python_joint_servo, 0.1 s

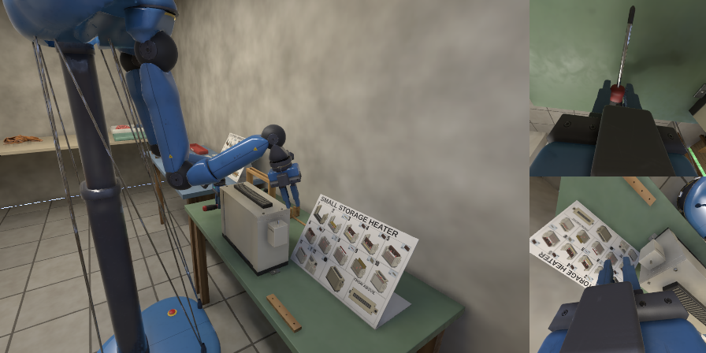R joints 34 0 120 0 -103 97, 407 -439 337, 24 -17 -96, -71 64 -29, 20. L joints 4 4 66 0 -72 -6, 414 239 58, -4 0 -100, -3 -100 0, 26. Torso joints 844. Base. Camera -97 -1101 708, 49 81 -32, 86 -51 0
right.servo_j([0.595, -0.001, 2.097, -0.006, -1.797, 1.702])
right.gripper.move(0.020)
left.servo_j([0.069, 0.065, 1.149, -0.001, -1.258, -0.096])
left.gripper.move(0.026)
torso.move(0.844)
base.move(0.000, 0.000, 0.000)

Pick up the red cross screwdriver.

right.servo_j([0.596, -0.001, 2.098, -0.005, -1.797, 1.701])
left.gripper.move(0.000)
